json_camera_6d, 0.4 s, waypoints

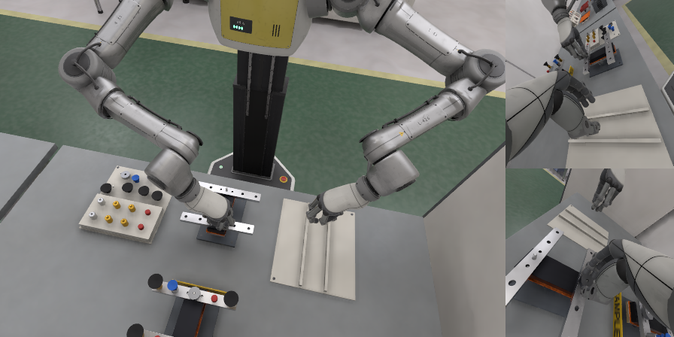R -101 143 830, -7 59 81, 95 28 -12, 20, tips 15 31 133, 26 68 136, 7 66 134, -11 43 65. L 201 130 824, -6 60 80, 98 -11 15, 40, tips 14 -23 134, 26 -79 135, 7 -79 135, -11 -43 71. Base. Camera 860, 5 -60 -80
{"right": {"position": [-0.101, 0.143, 0.830], "rotation": [0.291, -0.761, 0.580, 0.954, 0.277, -0.115], "gripper": 0.020, "thumb": [0.015, 0.031, 0.133], "index": [0.026, 0.068, 0.136], "middle": [0.007, 0.066, 0.134], "ring": [-0.011, 0.043, 0.065]}, "left": {"position": [0.201, 0.130, 0.824], "rotation": [-0.181, -0.794, 0.581, 0.982, -0.112, 0.153], "gripper": 0.040, "thumb": [0.014, -0.023, 0.134], "index": [0.026, -0.079, 0.135], "middle": [0.007, -0.079, 0.135], "ring": [-0.011, -0.043, 0.071]}, "base": [0.000, 0.000, 0.000]}

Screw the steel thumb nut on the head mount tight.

{"right": {"position": [-0.100, 0.142, 0.832], "rotation": [0.911, -0.298, 0.285, 0.408, 0.750, -0.520], "gripper": 0.006, "thumb": [0.016, 0.047, 0.128], "index": [0.024, 0.056, 0.132], "middle": [0.006, 0.059, 0.131], "ring": [-0.011, 0.045, 0.061]}, "left": {"position": [0.201, 0.130, 0.823], "rotation": [-0.182, -0.793, 0.581, 0.982, -0.113, 0.152], "gripper": 0.040, "thumb": [0.014, -0.023, 0.134], "index": [0.026, -0.079, 0.135], "middle": [0.007, -0.079, 0.135], "ring": [-0.011, -0.043, 0.071]}, "base": [0.000, 0.000, 0.000]}
